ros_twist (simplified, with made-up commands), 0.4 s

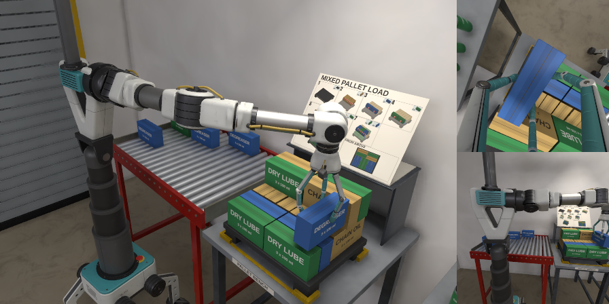R 204 -888 1026, -2 -2 -100, 16 99 -3, 77, tips 0 -42 204, 41 22 200, -41 22 199. Base. Camera -629 -1253 1674, 67 58 -46, 65 -76 0

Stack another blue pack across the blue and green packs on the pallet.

twist: {linear: {x: 0.002, y: 0.000, z: -0.031}, angular: {x: 0.00, y: 0.00, z: 0.00}}
gripper: {position: 0.062}
thumb: {thumb_x: 0.000, thumb_y: 0.000, thumb_z: 0.000}
index: {index_x: 0.000, index_y: 0.000, index_z: 0.000}
middle: {middle_x: 0.000, middle_y: 0.000, middle_z: 0.000}
cmd_vel: {linear: {x: 0.000, y: 0.000}, angular: {z: 0.000}}
